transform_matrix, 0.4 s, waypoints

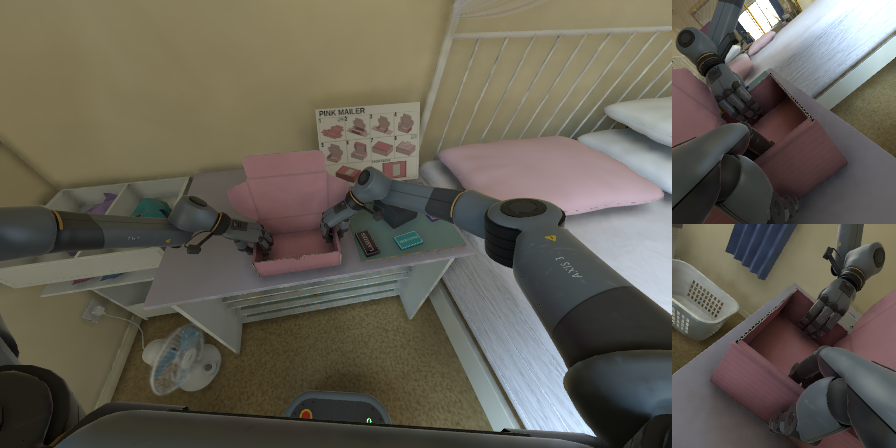R 583 29 793, 0 0 -100, -22 97 0, 6, tips 17 40 125, 25 66 124, 6 59 128, -14 60 120. L 516 263 783, 2 -10 -99, -21 97 -10, 10, tips 16 -35 122, 25 -61 124, 6 -61 124, -14 -62 121. Base. Head 3 48. Camera 128 4 1363, 67 4 -74, 5 -100 0
right matrix: -0.975 -0.223 -0.001 0.583 -0.223 0.975 0.002 0.029 0.001 0.002 -1.000 0.793; gripper: 0.006; thumb: 0.017 0.040 0.125; index: 0.025 0.066 0.124; middle: 0.006 0.059 0.128; ring: -0.014 0.060 0.120
left matrix: -0.977 -0.214 0.021 0.516 -0.215 0.971 -0.103 0.263 0.001 -0.105 -0.994 0.783; gripper: 0.010; thumb: 0.016 -0.035 0.122; index: 0.025 -0.061 0.124; middle: 0.006 -0.061 0.124; ring: -0.014 -0.062 0.121
base: 0.000 0.000 0.000
head: 0.052 0.839

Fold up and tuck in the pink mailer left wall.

right matrix: -0.975 -0.223 -0.001 0.584 -0.223 0.975 -0.006 0.029 0.003 -0.006 -1.000 0.791; gripper: 0.000; thumb: 0.024 0.078 0.105; index: 0.025 0.065 0.123; middle: 0.006 0.027 0.108; ring: -0.014 0.056 0.120
left matrix: -0.975 -0.223 0.022 0.517 -0.224 0.969 -0.104 0.264 0.002 -0.107 -0.994 0.782; gripper: 0.060; thumb: 0.018 -0.003 0.123; index: 0.027 -0.084 0.125; middle: 0.006 -0.082 0.125; ring: -0.016 -0.082 0.121
base: 0.000 0.000 0.001
head: 0.055 0.838
